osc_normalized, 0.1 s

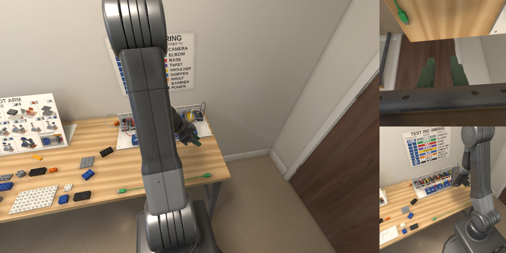R 406 -160 162, -2 -61 -79, 100 -2 0, 25. Base. Head -12 44. Camera -88 -17 755, 70 -15 -70, -21 -98 0

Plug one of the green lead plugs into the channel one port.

[-0.150, -0.045, -0.061, -0.103, 0.003, 0.001, 0.55, 0.000, 0.000, 0.000, 0.000, 0.000]
